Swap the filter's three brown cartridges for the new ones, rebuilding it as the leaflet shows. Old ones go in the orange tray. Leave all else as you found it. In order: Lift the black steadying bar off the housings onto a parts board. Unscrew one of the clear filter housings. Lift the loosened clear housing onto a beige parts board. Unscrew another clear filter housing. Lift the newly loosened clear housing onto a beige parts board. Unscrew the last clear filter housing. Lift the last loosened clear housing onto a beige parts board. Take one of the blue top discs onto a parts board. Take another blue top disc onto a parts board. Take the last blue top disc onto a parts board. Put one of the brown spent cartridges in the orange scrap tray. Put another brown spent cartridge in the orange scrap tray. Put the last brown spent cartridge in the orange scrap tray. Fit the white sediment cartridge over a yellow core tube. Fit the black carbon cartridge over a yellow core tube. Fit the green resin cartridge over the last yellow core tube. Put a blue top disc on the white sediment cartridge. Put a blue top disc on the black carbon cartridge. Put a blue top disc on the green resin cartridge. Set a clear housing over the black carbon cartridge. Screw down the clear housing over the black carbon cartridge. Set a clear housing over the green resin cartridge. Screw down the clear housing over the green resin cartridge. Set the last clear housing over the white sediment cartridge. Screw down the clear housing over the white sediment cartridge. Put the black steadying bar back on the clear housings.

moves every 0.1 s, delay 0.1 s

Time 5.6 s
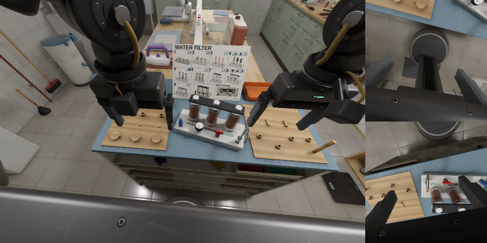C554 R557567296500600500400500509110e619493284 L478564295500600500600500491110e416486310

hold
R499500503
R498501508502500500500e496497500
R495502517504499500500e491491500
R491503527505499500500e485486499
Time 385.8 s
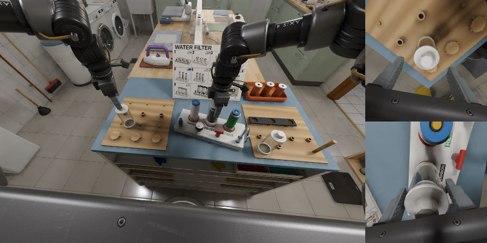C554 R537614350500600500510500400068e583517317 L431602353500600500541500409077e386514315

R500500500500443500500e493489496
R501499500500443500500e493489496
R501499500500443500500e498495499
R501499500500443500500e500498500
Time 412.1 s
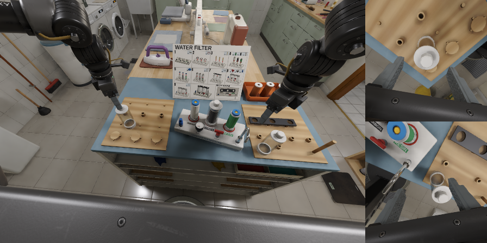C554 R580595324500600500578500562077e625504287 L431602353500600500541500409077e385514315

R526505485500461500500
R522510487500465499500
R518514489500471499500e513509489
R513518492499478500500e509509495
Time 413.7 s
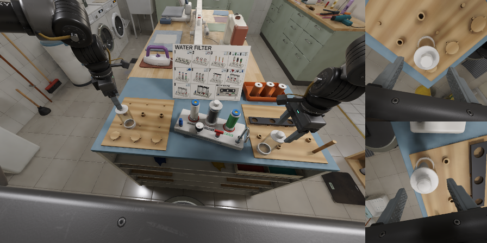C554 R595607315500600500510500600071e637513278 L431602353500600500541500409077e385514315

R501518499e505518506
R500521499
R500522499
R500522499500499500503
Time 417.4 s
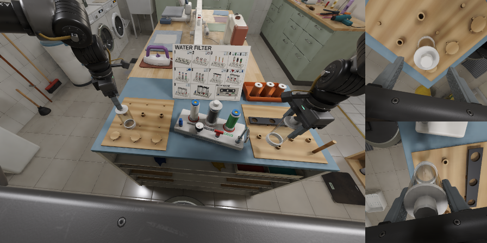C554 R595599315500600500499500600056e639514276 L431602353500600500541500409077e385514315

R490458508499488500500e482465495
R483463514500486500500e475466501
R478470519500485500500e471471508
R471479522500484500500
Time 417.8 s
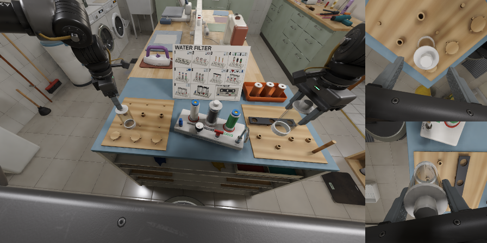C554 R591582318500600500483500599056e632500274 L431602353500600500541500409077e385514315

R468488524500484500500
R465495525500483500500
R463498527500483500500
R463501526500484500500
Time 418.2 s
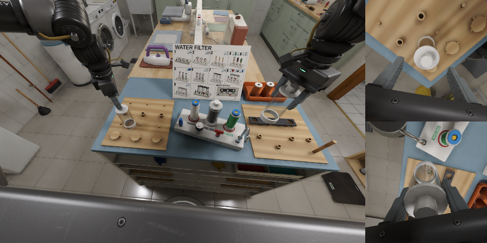C554 R579576327500600500462500592056e620493282 L431602353500600500541500409077e386514315

R464502525501485500500
R468505521501487501500
R474509517500489501500
R482512512500493500500
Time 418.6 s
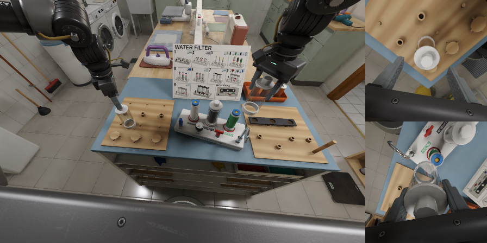C554 R565577337500600500443500582056e607493293 L431602353500600500541500409077e386514315

R488513508501495500500
R493510505
R496507502500498500500
R498503501
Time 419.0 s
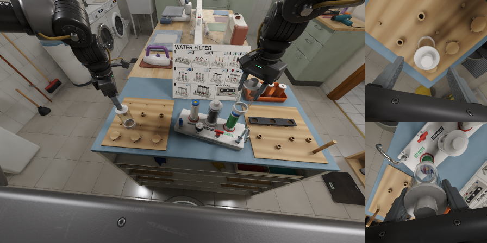C554 R559582341500600500437500578056e602495298 L431602353500600500541500409077e385514315

R499501500500500500500
hold
hold
hold
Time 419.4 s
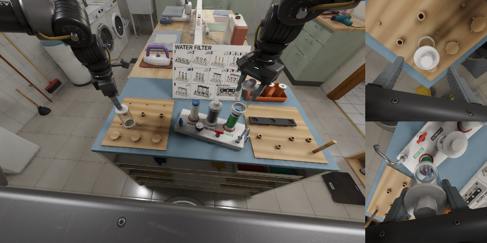C554 R559583342500600500436500577056e601496299 L431602353500600500541500409077e385514315

R500500499
R499502500
R499504500
R499505500
R500505500
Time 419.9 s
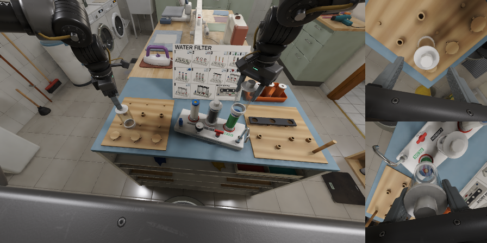C554 R559584342500600500436500577056e601496299 L431602353500600500541500409077e385514315

R500505500
R500505499
R500505499
R500505500
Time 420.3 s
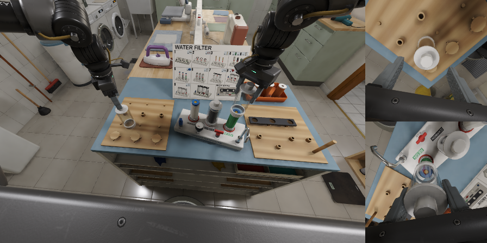C554 R558586342500600500437500577056e601498300 L431602353500600500541500409077e385514315

R500505500
R500505500
R500505500
R500505500
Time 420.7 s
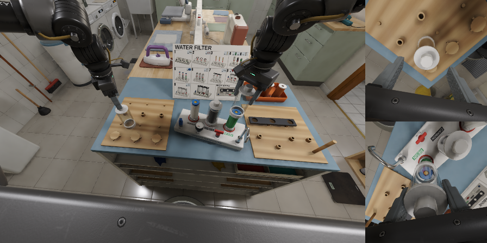C554 R558589342500600500436500577056e602499301 L431602353500600500541500409077e385514315

R500505499
R500504499
hold
hold
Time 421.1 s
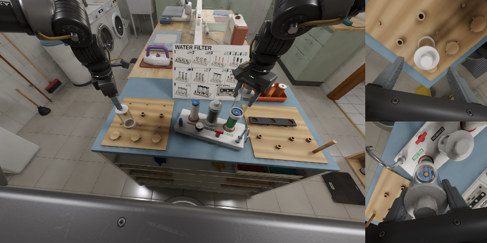C554 R558590342500600500436500577056e602500302 L431602353500600500541500409077e385514315

R500500500
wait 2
R500501500
R500504500
R500509499
R500513499
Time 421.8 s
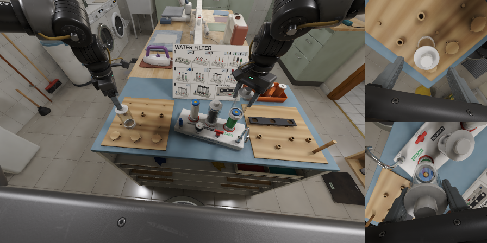C554 R558592342500600500437500577056e602501302 L431602353500600500541500409077e385514315

R500517500
R500518500
R500520499
R500520500
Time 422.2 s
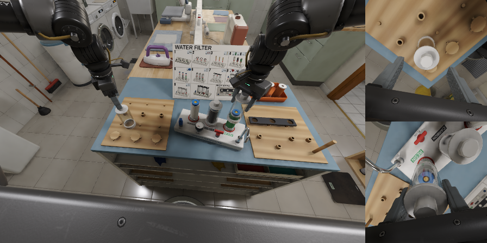C554 R558599342500600500436500577056e602504304 L431602353500600500541500409077e385514315

R500520500
R500519500
R500517499
R500515500
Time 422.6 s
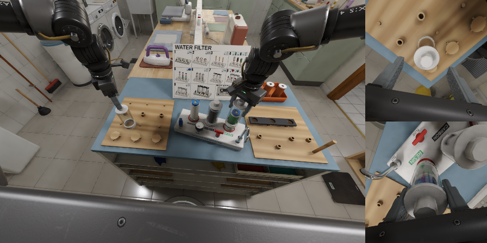C554 R558607342500600500436500577056e602510307 L431602353500600500541500409077e385514315

R500511500
R500507500
hold
hold
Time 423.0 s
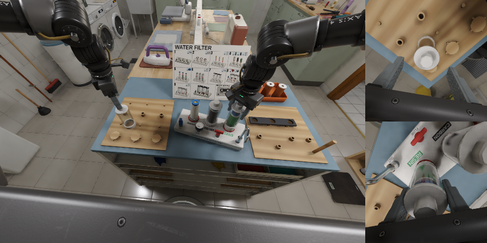C554 R558611342500600500436500577056e602513309 L431602353500600500541500409077e385514315

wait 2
R500500500
R501501500
hold
R500501500
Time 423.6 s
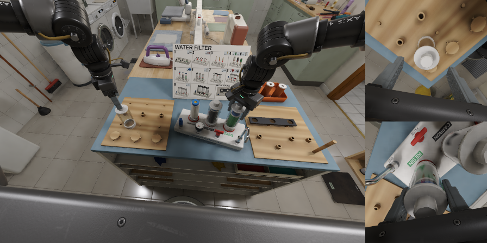C554 R559611342500600500437500577056e603513309 L431602353500600500541500409077e385514315

R500502500
hold
R500501500
R500501500
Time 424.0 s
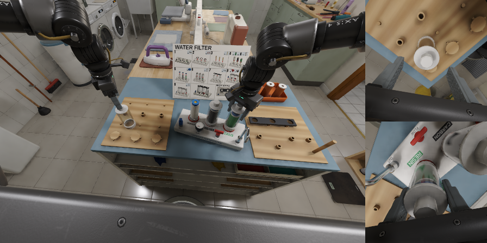C554 R559612342500600500437500577056e603514309 L431602353500600500541500409077e385514315

R500502500
R500502500
R500499500
hold
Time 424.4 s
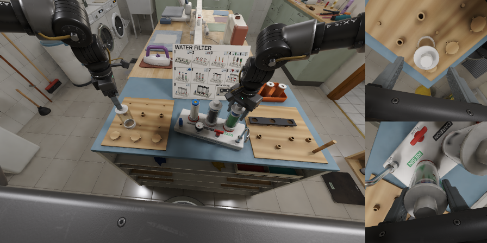C554 R559613342500600500437500577056e603514310 L431601353500600500541500409077e385514315

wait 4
R500500500
R500501500
R500503500
R500504500
hold
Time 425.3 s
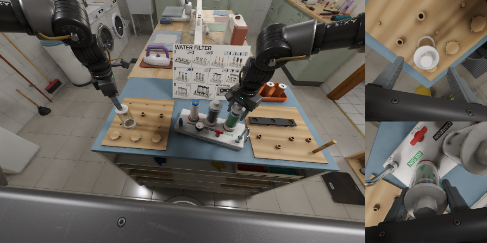C554 R559613342500600500437500577056e603514310 L431602353500600500541500409077e385514315

R500503500
R500503500500501501500
R500502500500509501500
R500502500500520500500
R500502500500533500500
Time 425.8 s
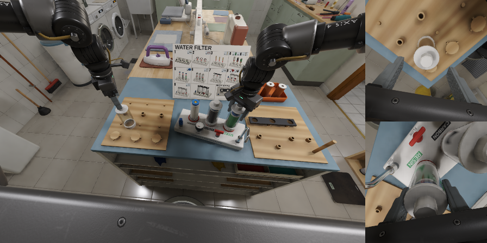C554 R559613342500600500442500582056e603515309 L431602353500600500541500409077e386514315

R500502500500542500500
R499502501500550500500
R499502501500554500500
R499502501500556500500
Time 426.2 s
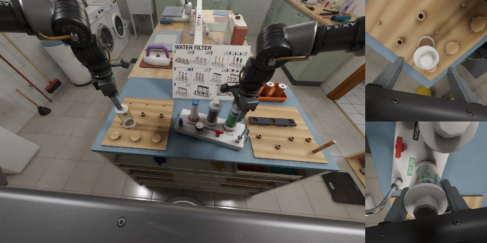C554 R559613342500600500498500600056e604517310 L431601353500600500541500409077e385514315

R499501501500556500500
R499501501500556500500
R500502502500556500500
R500502502500556500500
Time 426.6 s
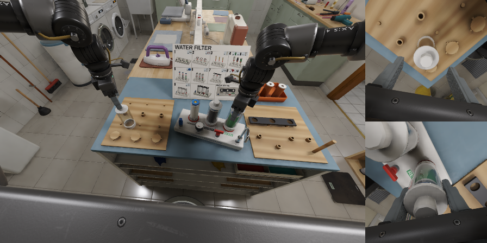C554 R559613342500600500567500574056e606521311 L431601353500600500541500409077e385514315

R500501502500557500500
R500502502500556500500
R500502503500556500500
R501502503500556500500
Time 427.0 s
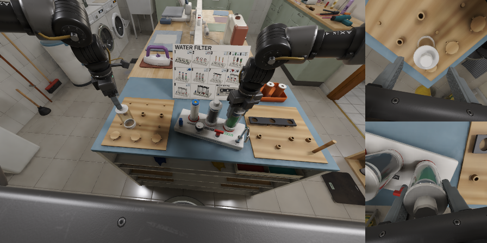C554 R558613342500600500600500507056e608525311 L431601353500600500541500409077e385514315

R501502503500557500500
R501502503500557500500
R501502503500557500500
R502502502500557500500
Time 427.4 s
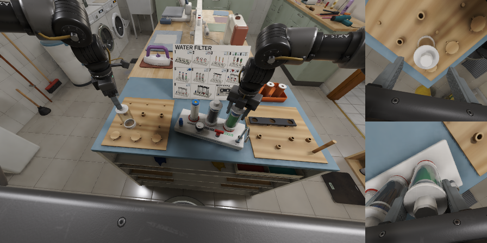C554 R558613342500600500577500436056e609529312 L431601353500600500541500409077e386514316

R502502502500556500500
R502502502500556500500
R502502502500556500500
R502502502500557500500
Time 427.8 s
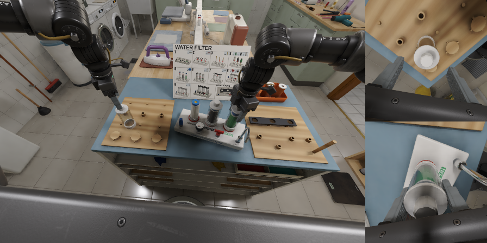C554 R558613342500600500512500401056e609532312 L431602353500600500541500409077e386514315

R502502501500557501500
R502502501500556501500
R502502501500552500500
R502502500500547500500
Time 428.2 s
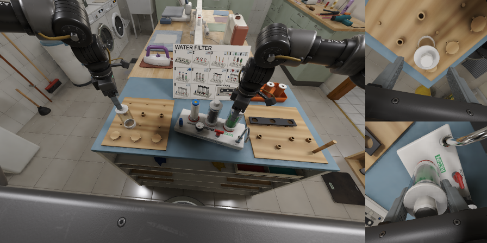C554 R558613342500600500440500420056e610535312 L431602353500600500541500409077e386514315

R502502500500538500500
R502502500500528500500
R502502500500516500500
hold
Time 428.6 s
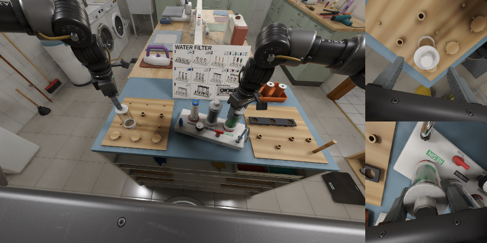C554 R558613342500600500410500456056e610535312 L431602353500600500541500409077e386514315

hold
R501500500
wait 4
R500500500
hold
hold
hold
R500500500500500500515
R501501500500500500512
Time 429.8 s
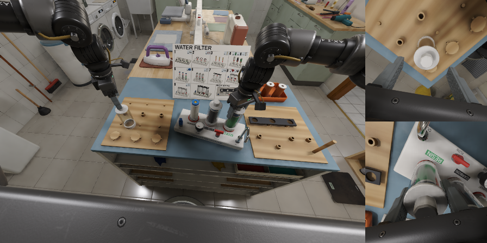C554 R558613342500600500409500458056e609535313 L431602353500600500541500409077e385514315

R501501499e500495499
R501501499
R500500500500497500500
R500500500500489500500e498488498
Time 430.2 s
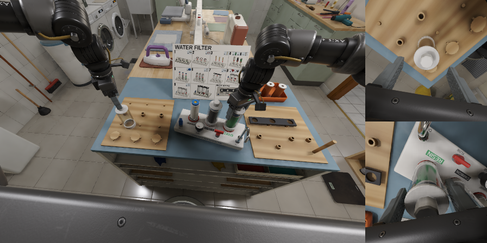C554 R558614342500600500409500458068e609534312 L431602353500600500541500409077e385514315

R500500500500479500500e495477497
R500499500500467500500e492466495
R500499499500457500500e491469496
R501499499500449500500e493479497
